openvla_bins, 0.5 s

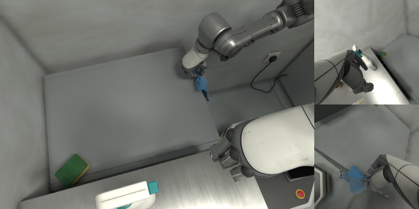R 167 -122 878, 41 27 87, -88 39 29, 0, tips 17 43 133, 18 59 134, 7 49 68, -11 47 60. L 129 76 353, 0 41 91, 97 -23 10, 28, tips 13 -20 134, 17 -82 136, 7 -47 80, -11 -44 71. Camera 1504, 1 -41 -91

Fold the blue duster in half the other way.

81 144 127 128 129 127 0 128 128 128 128 128 128 128 128 128 128 128 128 128 128 128 128 128 128 70 128 128 128 128 128 128 128 128 128 128 128 128
